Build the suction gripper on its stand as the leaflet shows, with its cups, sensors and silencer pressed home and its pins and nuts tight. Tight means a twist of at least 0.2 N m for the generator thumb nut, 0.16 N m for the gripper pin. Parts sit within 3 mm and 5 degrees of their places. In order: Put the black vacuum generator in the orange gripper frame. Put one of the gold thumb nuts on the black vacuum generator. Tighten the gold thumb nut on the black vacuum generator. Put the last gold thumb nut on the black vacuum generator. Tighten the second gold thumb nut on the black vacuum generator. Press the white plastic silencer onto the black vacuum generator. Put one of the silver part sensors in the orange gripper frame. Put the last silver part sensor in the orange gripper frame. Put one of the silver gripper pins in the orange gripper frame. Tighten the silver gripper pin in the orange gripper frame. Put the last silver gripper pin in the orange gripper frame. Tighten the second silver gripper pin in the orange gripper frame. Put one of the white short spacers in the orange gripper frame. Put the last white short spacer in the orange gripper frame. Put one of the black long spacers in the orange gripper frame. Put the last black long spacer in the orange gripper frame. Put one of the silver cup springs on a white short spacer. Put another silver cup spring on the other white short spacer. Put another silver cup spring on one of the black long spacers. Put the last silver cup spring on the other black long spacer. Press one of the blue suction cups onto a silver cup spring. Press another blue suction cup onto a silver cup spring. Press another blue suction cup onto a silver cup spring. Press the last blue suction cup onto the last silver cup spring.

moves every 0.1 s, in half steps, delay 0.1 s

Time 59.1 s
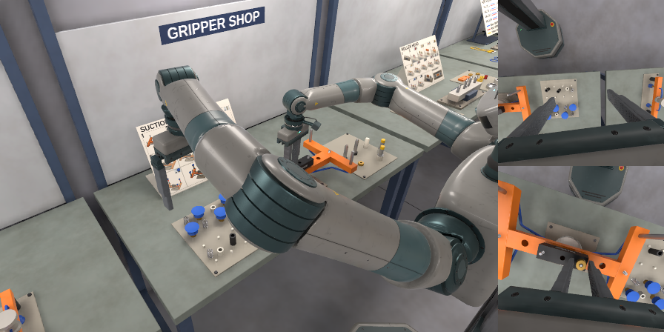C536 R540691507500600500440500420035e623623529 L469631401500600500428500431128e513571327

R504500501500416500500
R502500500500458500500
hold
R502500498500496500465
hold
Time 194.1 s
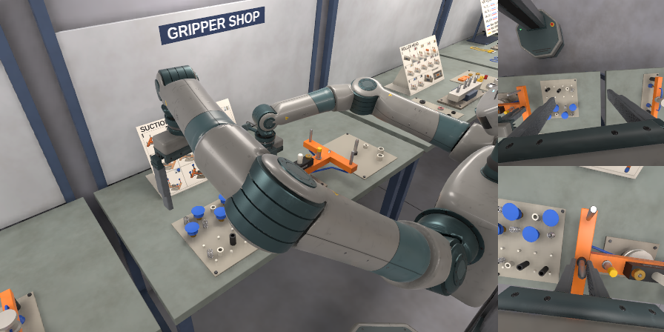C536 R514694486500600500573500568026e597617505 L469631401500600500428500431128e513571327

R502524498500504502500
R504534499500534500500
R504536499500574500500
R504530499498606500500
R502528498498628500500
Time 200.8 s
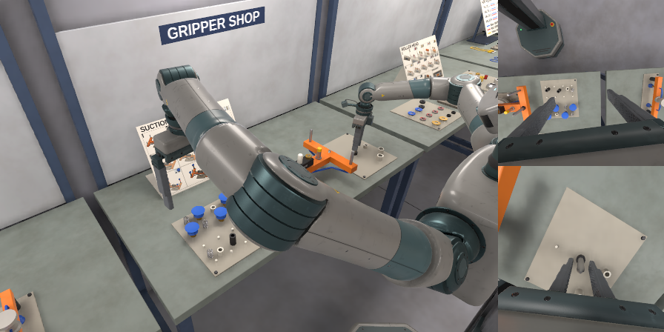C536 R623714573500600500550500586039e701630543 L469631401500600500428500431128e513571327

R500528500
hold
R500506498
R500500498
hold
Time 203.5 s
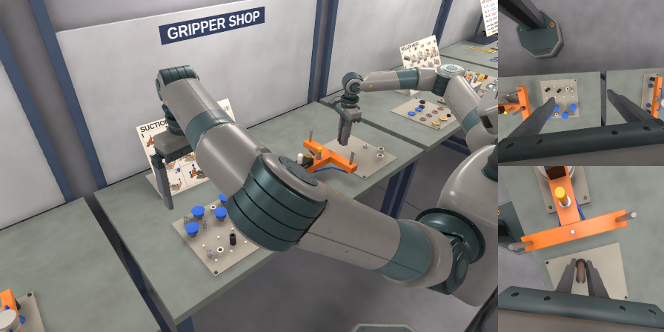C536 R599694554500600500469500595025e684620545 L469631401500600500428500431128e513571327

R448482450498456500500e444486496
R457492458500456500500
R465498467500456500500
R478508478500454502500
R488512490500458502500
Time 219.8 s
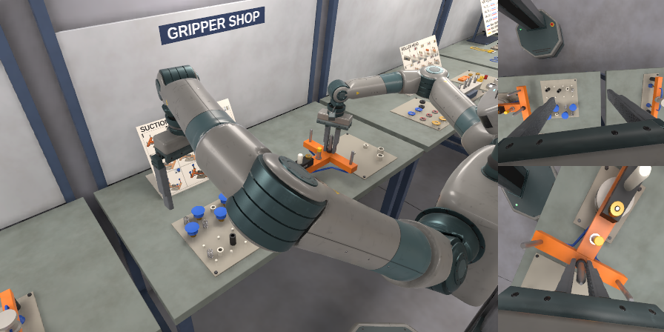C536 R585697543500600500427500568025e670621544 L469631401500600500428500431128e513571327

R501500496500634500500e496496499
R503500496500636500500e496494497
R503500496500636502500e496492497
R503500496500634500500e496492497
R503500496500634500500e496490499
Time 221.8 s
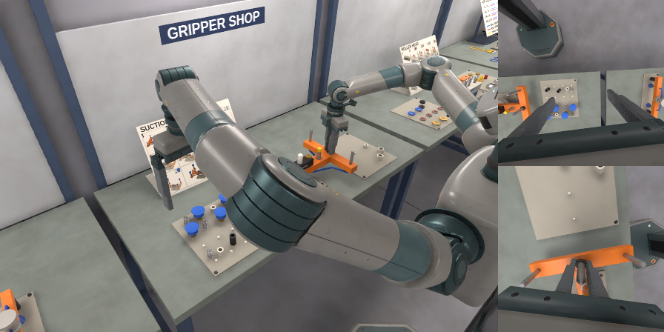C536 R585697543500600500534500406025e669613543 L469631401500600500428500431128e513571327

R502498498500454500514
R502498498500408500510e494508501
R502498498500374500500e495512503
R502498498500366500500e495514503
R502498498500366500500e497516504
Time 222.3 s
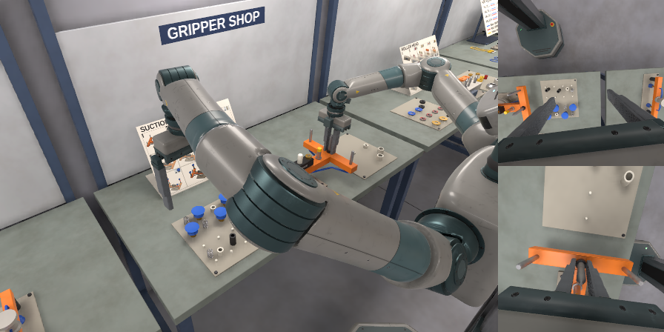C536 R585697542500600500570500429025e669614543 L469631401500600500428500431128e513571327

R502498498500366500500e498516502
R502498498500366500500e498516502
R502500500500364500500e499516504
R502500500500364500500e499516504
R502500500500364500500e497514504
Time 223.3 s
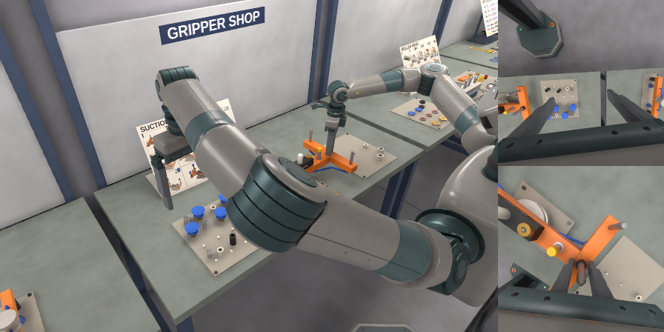C536 R585697543500600500517500599035e670620544 L469631401500600500428500431128e513571327

R502498498500364500500e496512501
R502498498500364500500e498512502
R504498499500364500500e498512502
R504498499500366500500e496512501
R504500499500366500500e496512501
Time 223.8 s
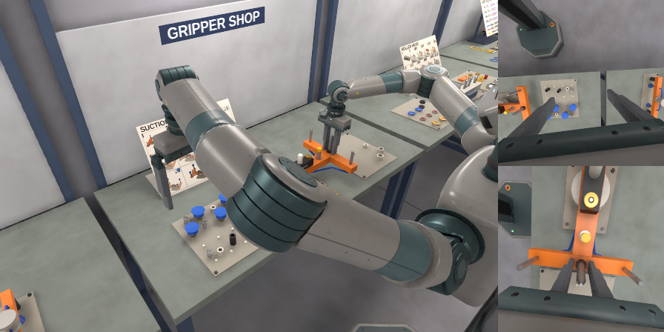C536 R585697543500600500430500572035e670622544 L469631401500600500428500431128e513571327

R502500498500366500500e494510501
R502498500500366500500
R502498500500364500500
R502498500500364500500
R502498500500364500500e494508501
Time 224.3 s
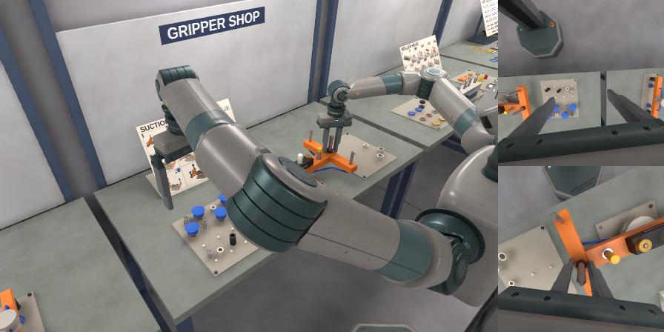C536 R585697543500600500403500476035e670624545 L469631401500600500428500431128e513571327

R502500500500374500500e494504499
R502498500500412500500e494502499
R502498498
R502496498500486500500
R502498498500498500465
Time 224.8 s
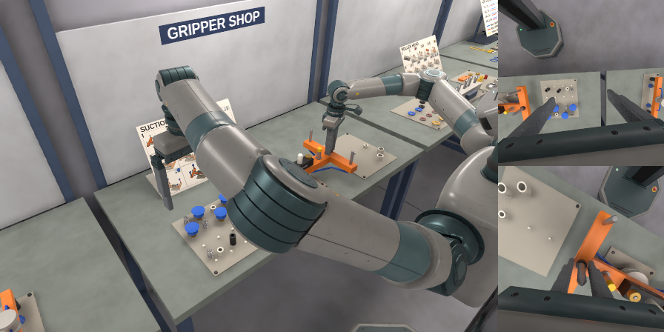C536 R585697543500600500450500414035e670625545 L469631401500600500428500431128e513572327

hold
hold
hold
R502500500502508500500
R502500500502546500500
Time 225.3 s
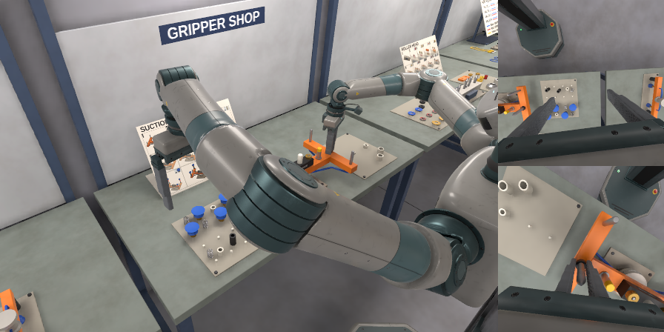C536 R585697543500600499450500413025e670625545 L469631401500600500428500431128e513572327

R502500500500590500500
R502500500500620500500
R502500500500632500500e494492499
R502498500500634500500e494488499
R502498500500634500500e494490499
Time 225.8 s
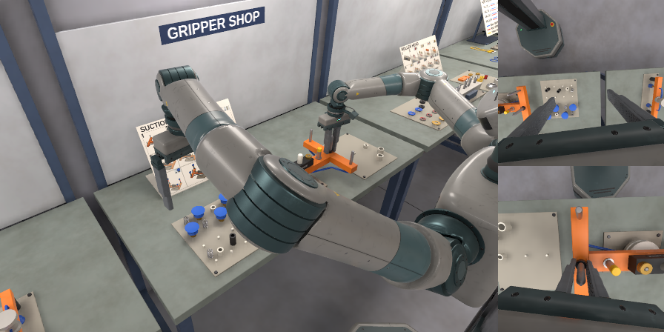C536 R585697543500600500408500461025e670624545 L469631401500600500428500431128e513572328

R502498500500634500500e494492499
R502500500500636500500e494494499
R502500500500636500500e494492499
R502500500500636500500e494494499
R502500498500634500500e494492497
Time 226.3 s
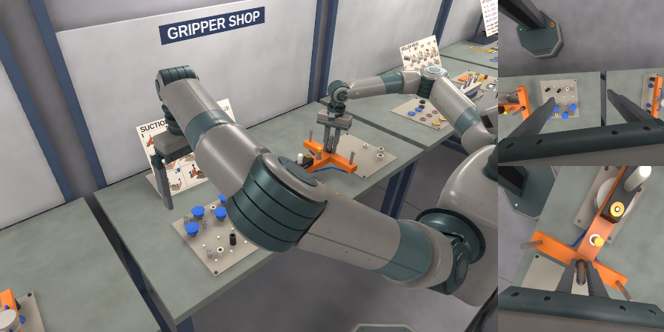C536 R585697543500600500420500560025e670622545 L469631401500600500428500431128e513571327

R502500498500634500500e494492497
R502500498500634500500e494492497
R502500498500636500500e494492499
R504500499500636500500e494492499
R504500499500636500500e496492499
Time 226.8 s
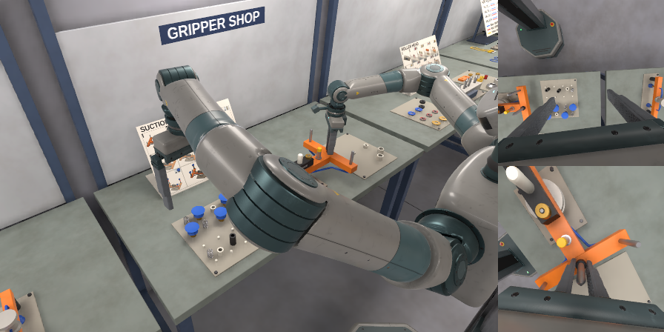C536 R585697543500600500522500598025e670619544 L469631401500600500428500431128e513571327

R504500499500634500500e496492497
R504500499500634500500e494492497
R504500499500634500500e494490497
R504500499500636500500e494490499
R504498499500636500500e494490499
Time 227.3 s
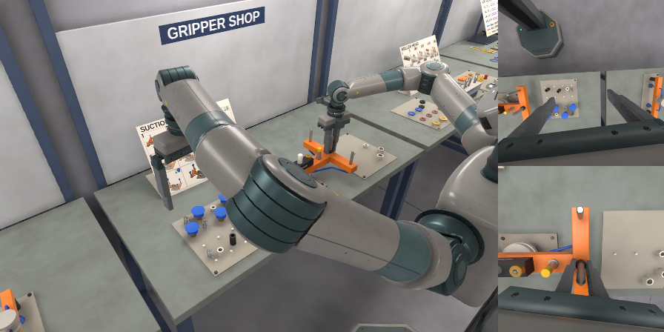C536 R585697543500600500591500540025e669617544 L469631401500600500428500431128e513572327

R504498499500636500500e494490497
R504498499500634500500e494488497
R505498497500634500500e492488497
R502498498500634500500e492486497
R502496498500628500500
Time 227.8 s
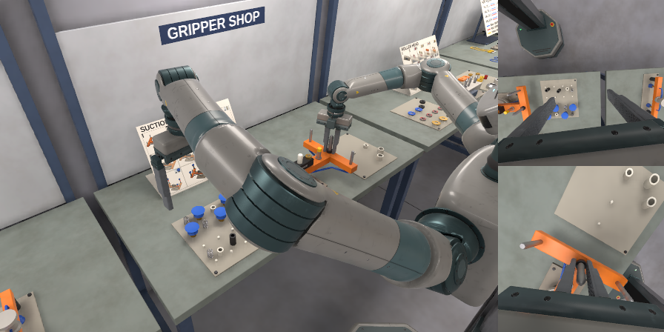C536 R585697543500600500581500441025e669614543 L469631401500600500428500431128e513571327

R502496498500590500500
hold
hold
hold
hold
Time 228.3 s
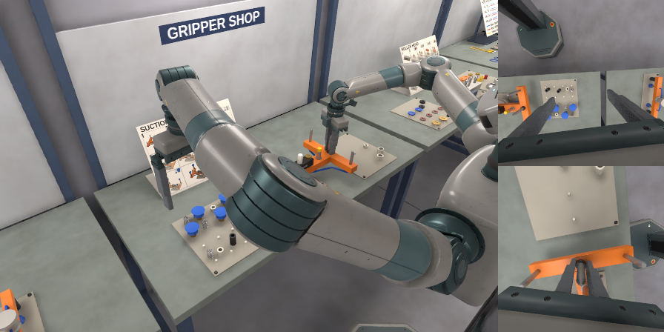C536 R585698543500600500534500406025e669613543 L469631401500600500428500431128e513571327

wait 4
R502494498
hold
hold
R503478496500484500514
R503464496500462500510
R502466498500426500500
R502482500500396500489
R502496500500376500500e498514502
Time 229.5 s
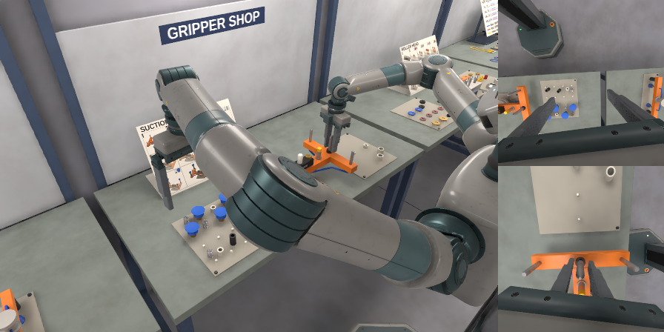C536 R585693542500600500560500420024e669612543 L469631401500600500428500431128e513571327

R502502500500368500500e498514502
R502502500500364500500e497514504
R502500498500364500500e497516504
R502500498500364500500e497516504
R502500498500366500500
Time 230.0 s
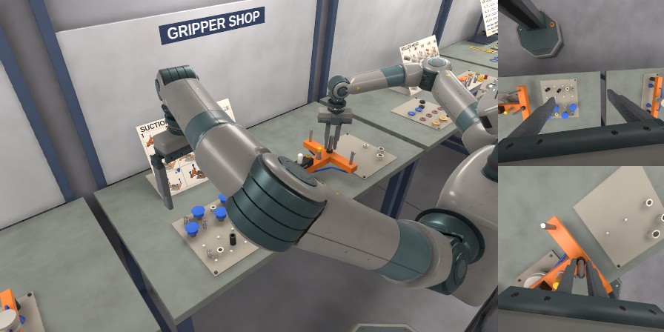C536 R585693542500600500600500509024e669615543 L469631401500600500428500431128e513571327

R500498500500366500500
R500498498500366502500
R500498498500366502500e498514502
R502498498500364500500e498510502
R502498500500364500500e496510501
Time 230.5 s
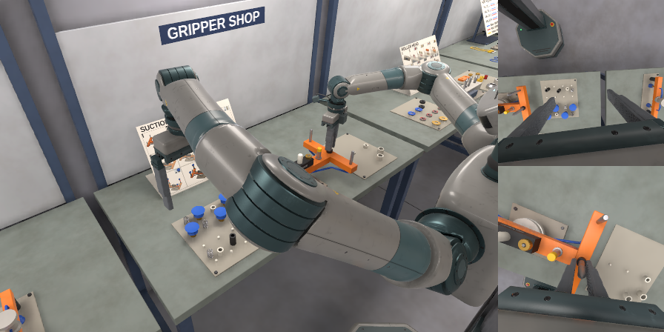C536 R585693542500600500543500590024e670618544 L469631401500600500428500431128e513571327

R502498500500364500500e496512501
R502498500500366500500e498514502
R502498500500366500500e496514501
R502498500500366500500e496512501
R504500501500366500500e496512501
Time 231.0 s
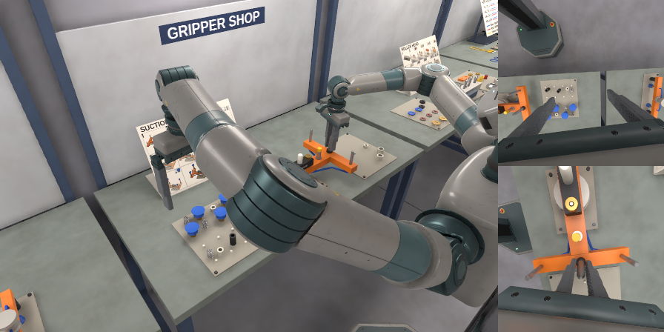C536 R584693543500600500452500588024e670620544 L469631401500600500428500431128e513572327

R504500501500366500500e496510501
R502500498500364500500
R502498498500364500500
R502498498500364500500
R502498500500366500500
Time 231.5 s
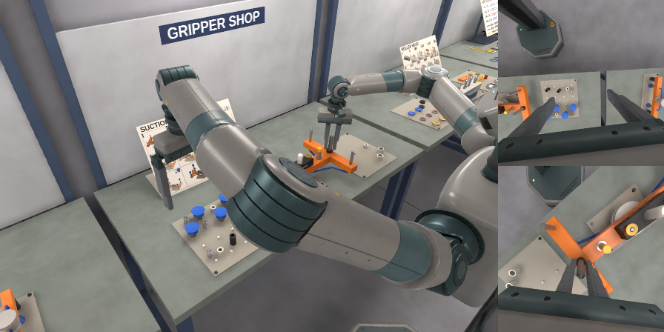C536 R585693543500600500400500492024e670623545 L469631401500600500428500431128e513572327

R502498500500366500500e494506501
R502496500500366500500
R502498498500372500476
R505508497500412500500
R504516499
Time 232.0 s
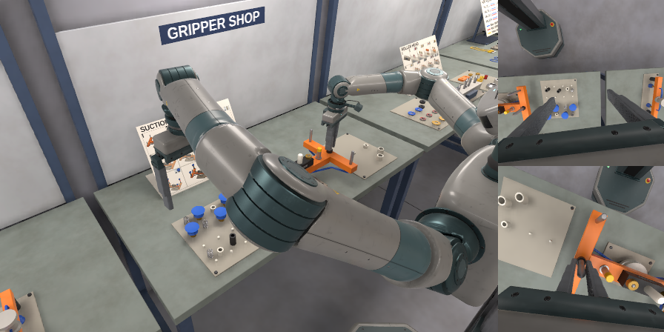C536 R585693543500600500453500412015e670625545 L469631401500600500428500431128e513571327

R507528497500502500500
R507540497500534500500
R505540497500574500500
R502534498498606500500e492508501
R504530499498628498500e496504499
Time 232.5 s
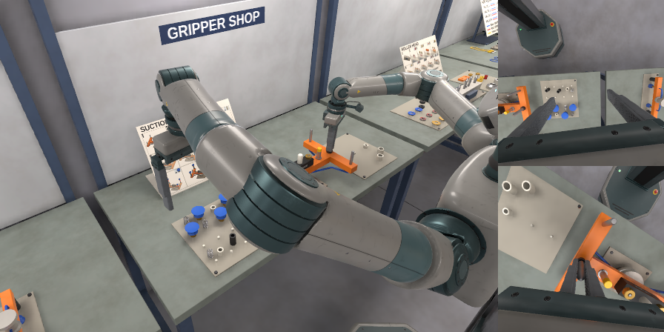C536 R585694543499600500445500416016e670626545 L469631400500600500428500431128e512571328

R504530499498636500500e496504499
R504530499498636500500e498506500
R504530499498636500500e498508502
R504530499498638500500e498506502
R505530497498638500500e496506501
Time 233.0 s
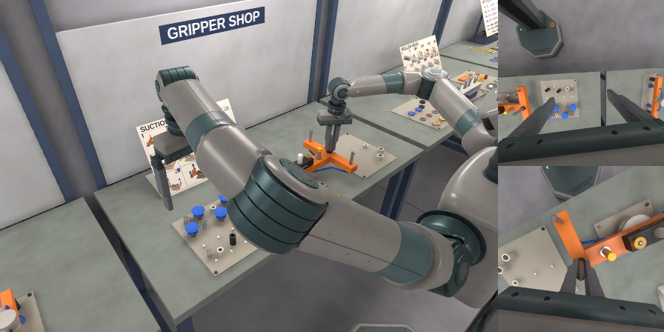C536 R585694543500600501400500500016e670624545 L469631400500600500428500431128e512571328

R505530497498638500500e500506500
R505530497498638502500e500508500
R505530497498638502500e502508500
R504530499500638502500e502506500
R504530499500638502500e500506502
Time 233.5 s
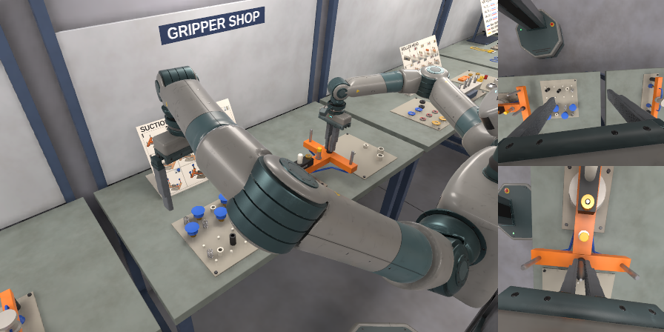C536 R585694543500600500459500591016e669621544 L469631400500600500428500431128e513572328

R504530499500638502500e502506502
R504530499500638502500e502508502
R504530499500636502500e500506500
R504530499500636500500
R504530499500638500500
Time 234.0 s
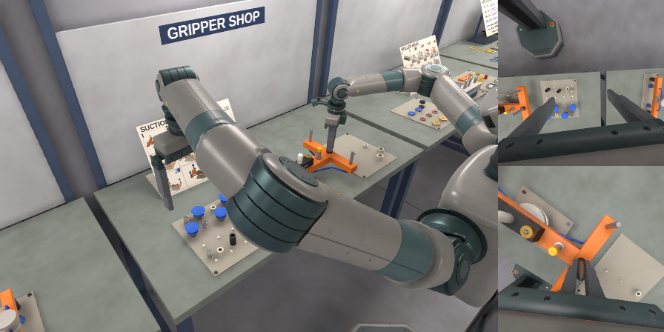C536 R585694543500600500550500587016e669620544 L469631400500600500428500431128e512571328

R504530499500638500500
R504530499500638500500e498500500
R504530499500638500500
R502530498500638500500
R505530497500638500500
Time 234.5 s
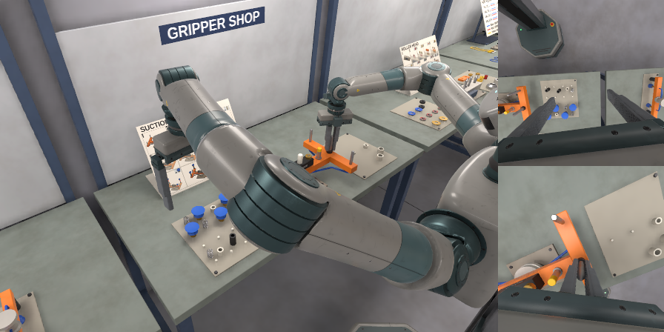C536 R585695543500600500600500501016e669618544 L469631400500600500428500431128e513572328

R504530499500638500500
R504530499500638500500e496498499
R504530499500630500500e496496499
R504530499500590500500
R504530499500548500500
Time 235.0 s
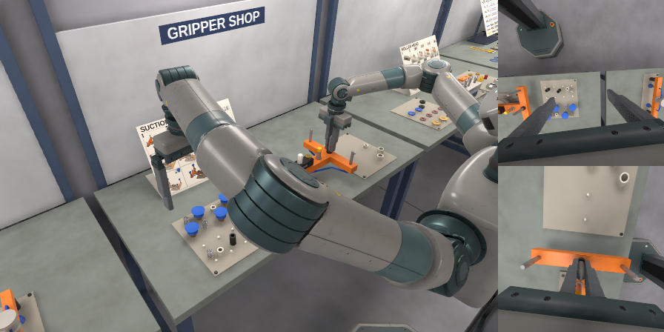C536 R585695543500600500552500415016e669615543 L469631400500600500428500431128e513571328

hold
hold
hold
R504514499
R505502497500502500515
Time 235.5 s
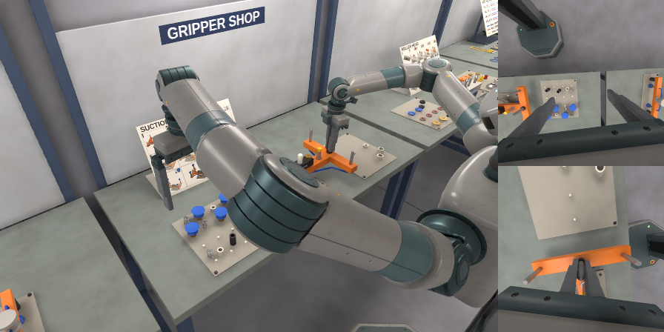C536 R585695543500600500535500406016e669615543 L469631400500600500428500431128e512571328

R505496497500502500506
R505492495500496500500
R503486496500462500500
R502488498500422500500
R500496500500396500500
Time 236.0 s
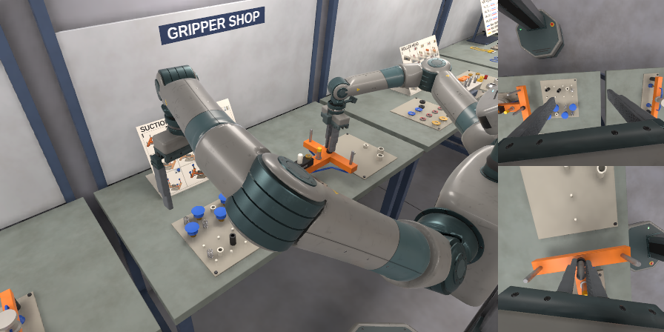C536 R585694542500600500546500411022e669615543 L469630401500600500428500431128e513571327

R500498502500386500500
R500500500500384500500e498510502
R502498498500382500500e498508502
R504498499500382500505e498508502
R504498499500382500500e500512502
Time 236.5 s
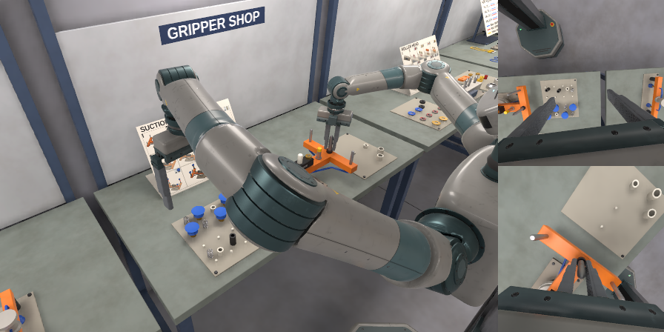C536 R585693543500600500598500479022e670617544 L469631401500600500428500431128e513571327

R502498498500384502500e498512502
R500500500500390500473
R500508500500424500500
R500516500
R500528500500504500500
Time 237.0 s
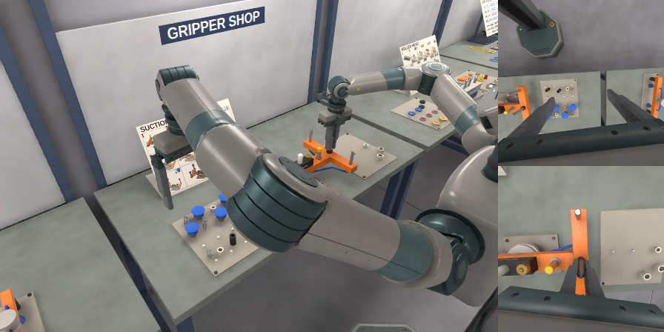C536 R585693543500600500586500551016e670619544 L469630401500600500428500431128e513571327

R502538498500534500500
R502538498498574500500
R502532498498606500500
R502530500498628500500e494502499
R502528500500638500500e496498499
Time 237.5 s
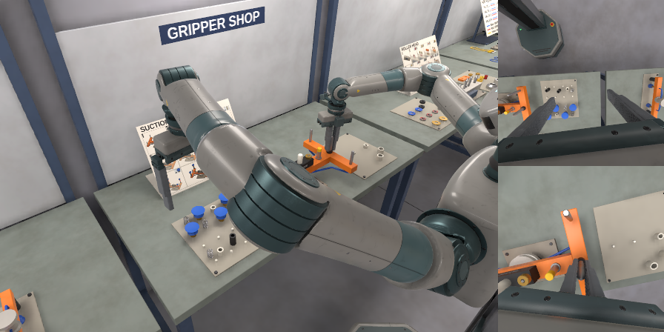C536 R585695543500600500599500512016e669619544 L469631400500600500428500431128e512571328

R504528501500640500500e496498499
R504528501500640500500e496500499
R504530503500640500500e496502499
R504530503500632500500e496502499
R504530503500594500500
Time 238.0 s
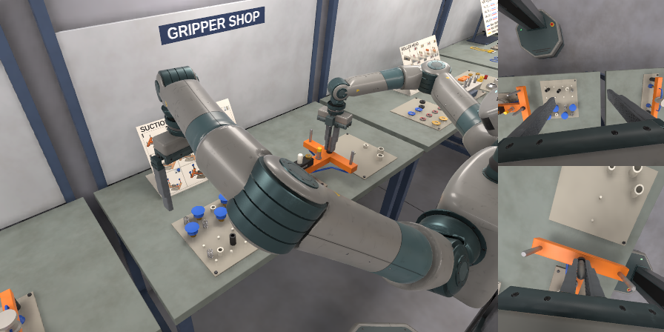C536 R584695542500600500569500427016e669617543 L469631400500600500428500431128e512572328

hold
hold
hold
hold
R506514501500504500500
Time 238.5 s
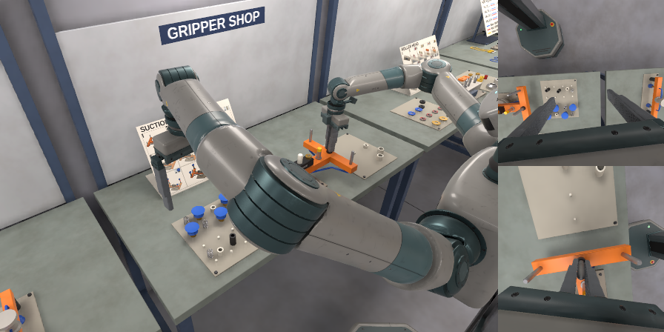C536 R584695543500600500535500406016e669616543 L469631400500600500428500431128e513572328

R506502501500504500514
R506496501500504500506
R507490497500502500510
R502474500
R502464498
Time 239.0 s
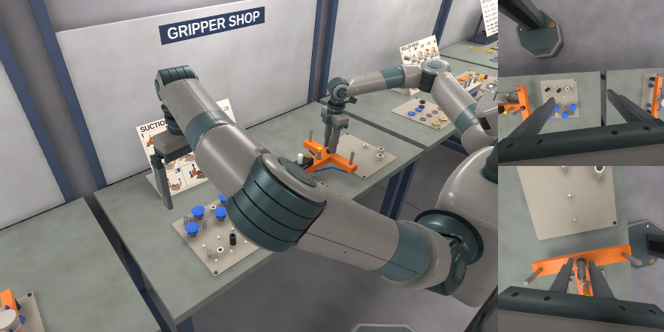C536 R585694543500600500534500406038e669615543 L469631401500600500428500431128e513572328

R501452496
R501436496
R502418498
R504406503
R506410503
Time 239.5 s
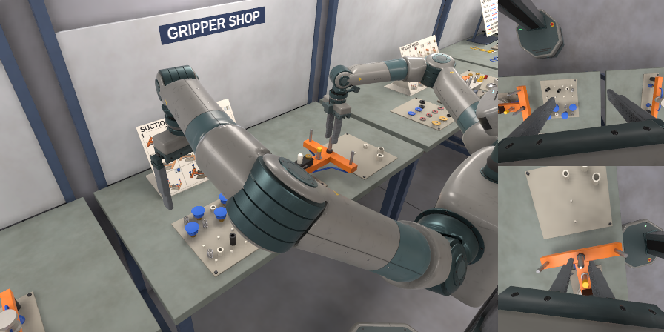C536 R585681543500600500533500406038e670610542 L469631401500600500428500431128e513572327

R506424501
R504452499
hold
R502494500
R502498500
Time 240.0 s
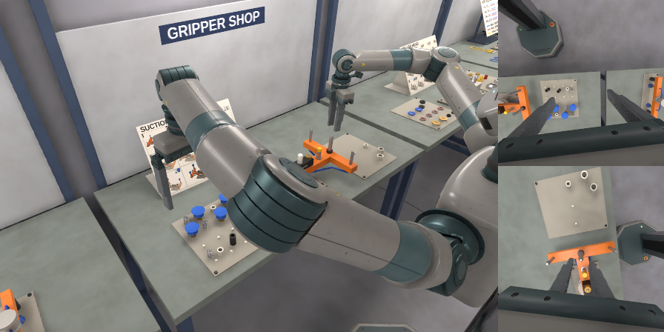C536 R585669543500600500534500406038e671604540 L469631401500600500428500431128e513572328

hold
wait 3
R502502500
hold
hold
hold
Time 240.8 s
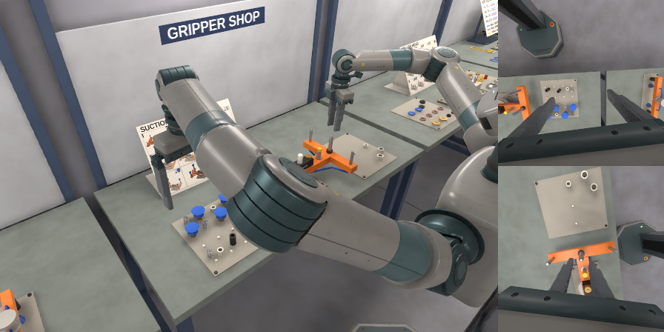C536 R585669543500600500533500406038e671604540 L469631401500600500428500431128e513572327

hold
B501505499
B504513496
B507523494
B510533492
B512541490
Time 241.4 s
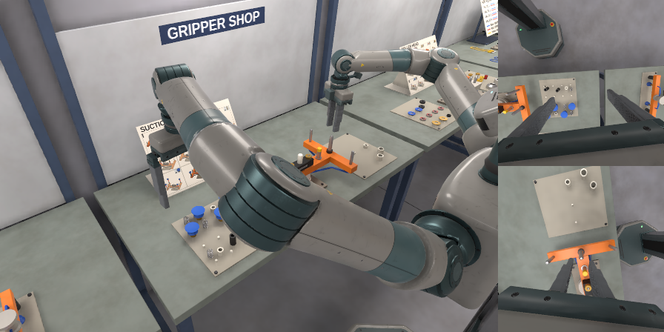C536 R583669542500600500532500405038e667604537 L465630401500600500427500431128e507572326

B514548488
B516554487
B517559485
B518562484
B519564484
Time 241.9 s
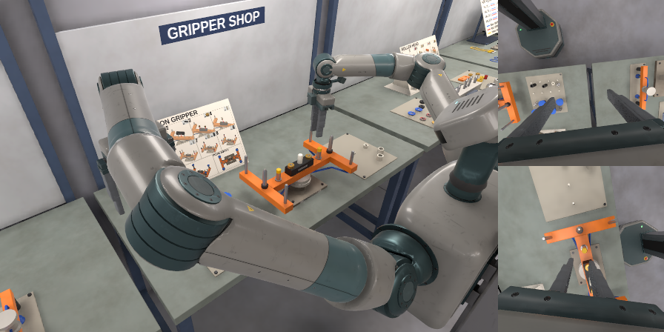C536 R562669530500600500527500404038e644604520 L437630396500600500424500435128e472572319

B519564485
B519563485
R504498499 B518561485
B517557485
B515551487
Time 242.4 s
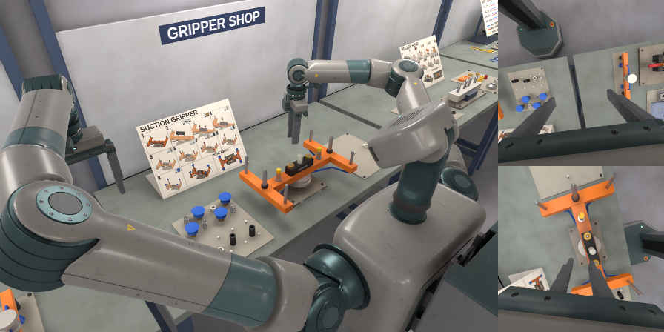C536 R540669520500600500522500403038e625604507 L408631392500600500420500439128e443572314

B513544489
B511537491
B509529493
B506520495
B503510497
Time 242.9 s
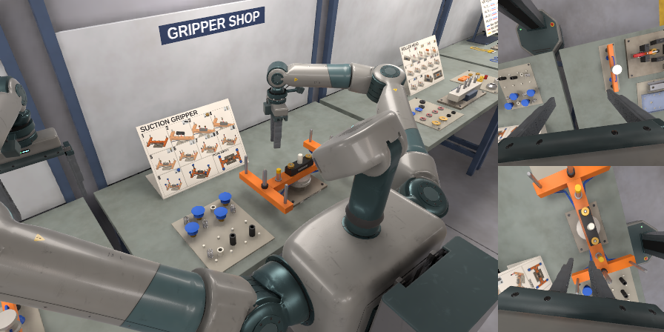C536 R524669513500600500518500402038e609604497 L387631391500600500418500443128e419571312

hold
hold
hold
hold
hold
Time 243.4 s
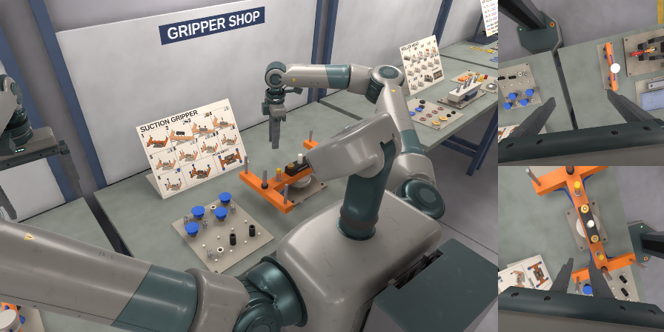C536 R524669513500600500518500402038e607604496 L386630391500600500418500443128e417572312

hold
hold
hold
R500494490500484500500
R493492481500468500500
